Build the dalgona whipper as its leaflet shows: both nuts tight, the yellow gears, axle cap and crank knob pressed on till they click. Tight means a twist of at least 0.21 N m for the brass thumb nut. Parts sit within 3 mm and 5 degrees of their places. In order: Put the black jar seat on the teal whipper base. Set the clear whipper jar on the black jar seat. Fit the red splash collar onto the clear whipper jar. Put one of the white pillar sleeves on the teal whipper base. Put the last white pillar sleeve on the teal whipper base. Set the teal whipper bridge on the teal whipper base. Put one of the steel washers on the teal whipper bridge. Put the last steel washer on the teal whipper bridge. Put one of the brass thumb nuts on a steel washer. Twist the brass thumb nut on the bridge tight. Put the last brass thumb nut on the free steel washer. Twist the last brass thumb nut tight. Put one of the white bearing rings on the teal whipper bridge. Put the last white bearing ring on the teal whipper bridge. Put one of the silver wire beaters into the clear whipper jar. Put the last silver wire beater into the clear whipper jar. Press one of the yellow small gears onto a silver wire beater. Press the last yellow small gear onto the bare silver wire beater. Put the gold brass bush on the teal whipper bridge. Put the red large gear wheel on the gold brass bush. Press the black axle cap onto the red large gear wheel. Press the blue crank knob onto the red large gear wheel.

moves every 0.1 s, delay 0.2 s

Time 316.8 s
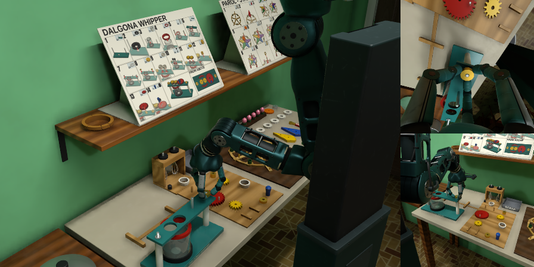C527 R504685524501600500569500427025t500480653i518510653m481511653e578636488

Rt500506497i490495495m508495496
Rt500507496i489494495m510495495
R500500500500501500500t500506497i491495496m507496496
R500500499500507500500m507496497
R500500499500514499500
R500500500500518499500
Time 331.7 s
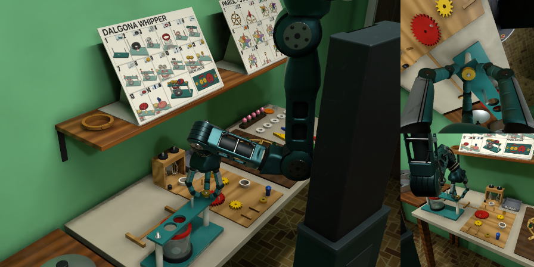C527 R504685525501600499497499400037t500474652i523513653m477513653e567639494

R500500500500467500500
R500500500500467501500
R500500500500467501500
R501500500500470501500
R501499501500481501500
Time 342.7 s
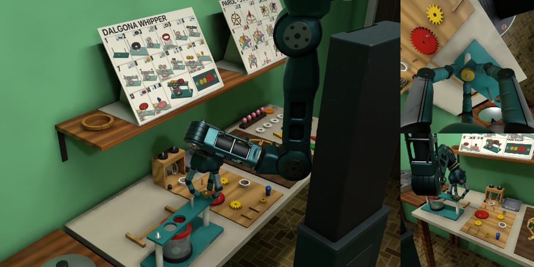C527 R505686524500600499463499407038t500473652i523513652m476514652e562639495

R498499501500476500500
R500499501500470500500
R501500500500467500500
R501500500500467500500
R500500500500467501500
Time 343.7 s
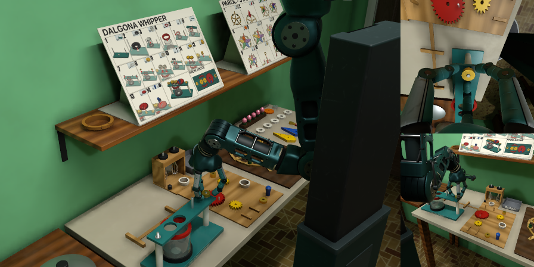C527 R504685525501600500561499421037t500473653i523513652m476514652e576637489

hold
R500500500t500503500i499499501m501499501
Rt500506500i497498501m503498501
Ri496498500m504498500
Rt500506500i495497500m505497500
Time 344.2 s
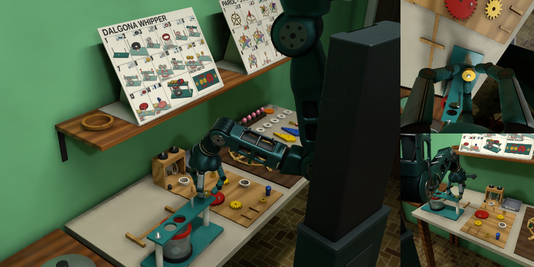C527 R504685525501600500569499428034t500476653i522513653m477513653e577637488

Rt500505500i495497500m505497500
Rt500505500i495497500m505497500
Rt500506500i499500500m500500499
Rt500503498i495497497m506497497
Rt500508496i488493494m512493494
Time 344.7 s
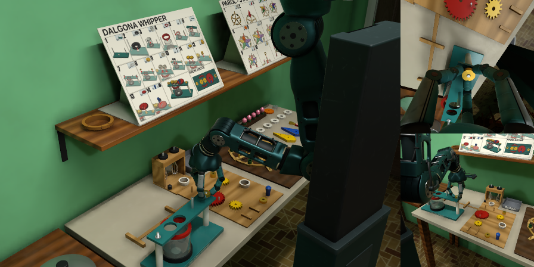C527 R504685525501600500569499428024t500483654i518511653m481511653e577637488

Rt500512493i482490490m518490491
R500500500500501500500i482490490m519489490
R500500500500508500500t500512494
R501500500500515500500m518490491
R501500500500518500500
R501499500500519500500i483491491
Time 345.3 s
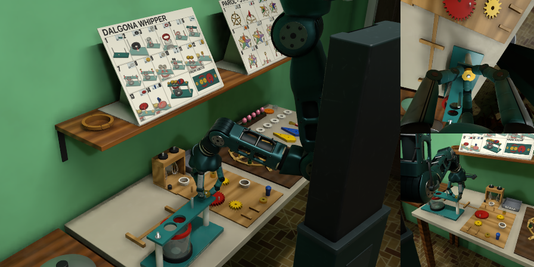C527 R504685525501600500563499422021t500484652i517510652m482510652e576637489

R500499500500519500500t500510495i485492492m515492492
R500500499500519500500t500508496i488494494m513493494
R500500499500519500500i488494494m513493494
R500500500500519500500t500510495i486493493m515492493
R500500499500519499500t500511495i484492492m516491492
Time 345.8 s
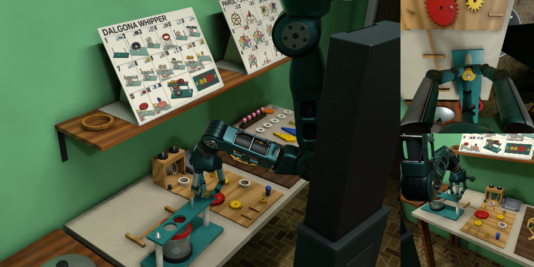C527 R504685525501600499532499405021t500484652i517510652m482510653e572638492

R500499499500519499500t500508496i487494494m513493494
R500500499500518500500t500509496i486493493m515492493
R500500499500518500500t500511495i484492492m516491492
R499499499500519500500t500512494i483491491m518490491
R499499499500519499500i483491491m518490491
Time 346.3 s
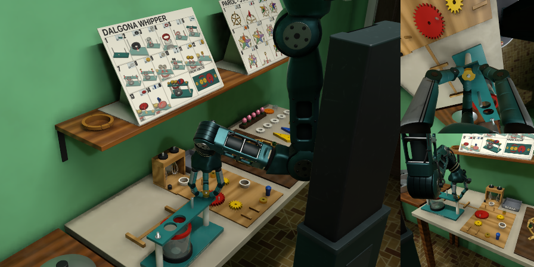C527 R505685525500600499497499400021t500484652i517510652m482510652e567639494

R499499499500519500500i483491491m518491491
R499499499500518500500i483491491m517491491
R499499499500511500500
hold
hold
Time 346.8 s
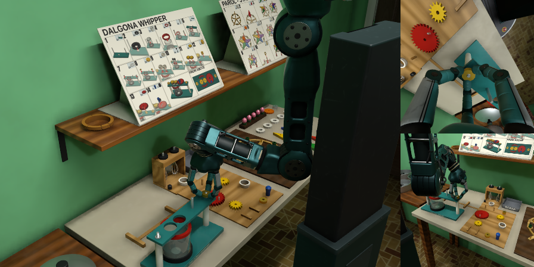C527 R505685525500600500464500407021t500484652i517510652m482510652e562640495

Rt500509496i487493494m513493494
Rt500503499i495498498m505498498
Rt500499500i501500500m499500500
Rt500499500
Rt500499500i501501500m499501500
Rt500498499i502501499m498501499
Rt500494499i505503499m495503499
Rt500492499i505503500m496502500
Rt500494500i503502500
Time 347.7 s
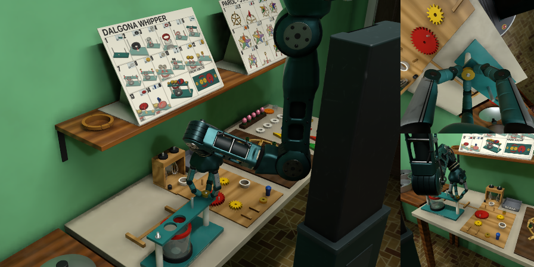C527 R504685524500600500463500407027t500480652i520511652m480511652e561640495

hold
R501500500500499500500
R500500500500492500500
R499500501500483500500
R499500500500475500500
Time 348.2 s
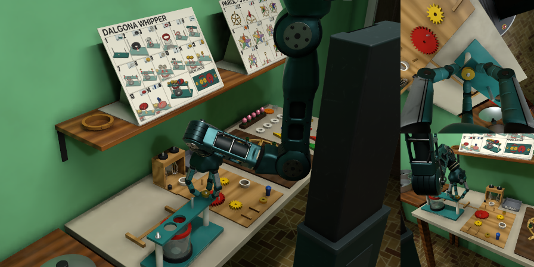C527 R505685524500600499465500406037t500473652i523513652m477513652e562639495

R500500500500470500500
R500500500500467500500
R501500500500467500500
R501500500500468500500
R500500500500468501500
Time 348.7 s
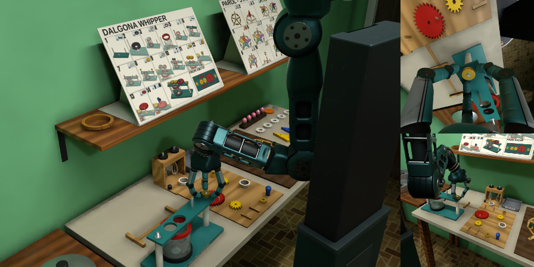C527 R504685525502600500516499401037t500473652i523514652m477513652e571638493

R499500501500467501500
R500500501500469501500
R500500500500481501500
R500500500
R501500500500499500500
